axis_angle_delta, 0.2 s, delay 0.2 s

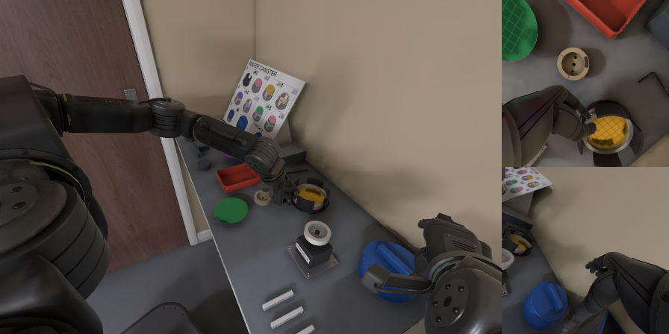R 453 -452 1041, 41 10 -91, 88 20 42, 81, tips 13 -10 103, 18 89 104, 3 90 105, -11 90 102, -24 88 86. L 568 -147 888, 78 -41 -48, 42 -22 88, 4, tips 13 -27 104, 13 -50 105, 6 -38 54, -9 -35 48, -18 -35 44. Base. Camera 131 -421 1352, 56 59 -58, 72 -69 -1

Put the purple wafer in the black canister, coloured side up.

right position: 0.0 0.0 0.0; thumb: 0.0 0.0 0.0; index: 0.0 0.0 0.0; ring: 0.0 0.0 0.0; little: 0.0 0.0 0.0
left position: -1.9 1.1 3.6; rotation: -0.61 -0.35 0.71 0.7; gripper: 0.5; thumb: -0.1 0.1 0.0; index: -0.1 -0.3 0.0; middle: 0.0 0.1 0.3; ring: 0.0 0.1 0.5; little: 0.0 0.1 0.2
base: 0.0 0.0 0.0
